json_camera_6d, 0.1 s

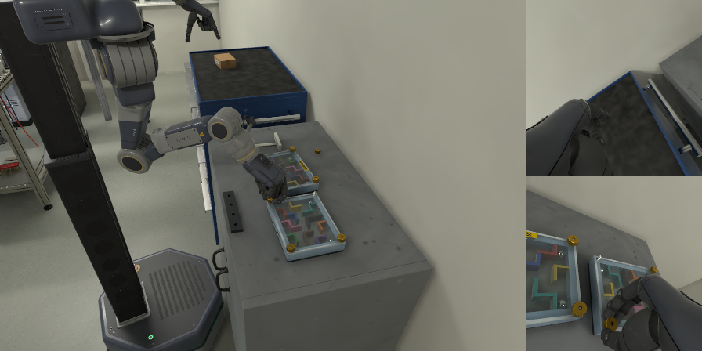R 22 57 909, 0 80 60, 95 19 -26, 11, tips 15 32 124, 24 57 125, 6 59 125, -10 43 56, -22 41 51. L -222 -512 1253, 0 80 60, -94 20 -27, 71, tips 15 12 123, 15 -104 124, 6 -44 74, -10 -41 66, -21 -39 60. Base. Camera 643, 0 -80 -60
{"right": {"position": [0.022, 0.057, 0.909], "rotation": [0.324, -0.570, 0.755, 0.946, 0.194, -0.259], "gripper": 0.011, "thumb": [0.015, 0.032, 0.124], "index": [0.024, 0.057, 0.125], "middle": [0.006, 0.059, 0.125], "ring": [-0.010, 0.043, 0.056], "little": [-0.022, 0.041, 0.051]}, "left": {"position": [-0.222, -0.512, 1.253], "rotation": [0.333, 0.564, -0.755, -0.943, 0.198, -0.268], "gripper": 0.071, "thumb": [0.015, 0.012, 0.123], "index": [0.015, -0.104, 0.124], "middle": [0.006, -0.044, 0.074], "ring": [-0.010, -0.041, 0.066], "little": [-0.021, -0.039, 0.060]}, "base": [0.000, 0.000, 0.000]}

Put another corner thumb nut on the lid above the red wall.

{"right": {"position": [0.022, 0.059, 0.908], "rotation": [0.472, -0.530, 0.704, 0.882, 0.282, -0.378], "gripper": 0.000, "thumb": [0.017, 0.047, 0.119], "index": [0.023, 0.051, 0.123], "middle": [0.006, 0.052, 0.122], "ring": [-0.010, 0.043, 0.056], "little": [-0.021, 0.041, 0.051]}, "left": {"position": [-0.221, -0.512, 1.253], "rotation": [0.333, 0.565, -0.755, -0.943, 0.198, -0.268], "gripper": 0.071, "thumb": [0.015, 0.013, 0.123], "index": [0.015, -0.106, 0.124], "middle": [0.006, -0.044, 0.075], "ring": [-0.010, -0.041, 0.066], "little": [-0.021, -0.039, 0.060]}, "base": [0.000, 0.000, 0.000]}
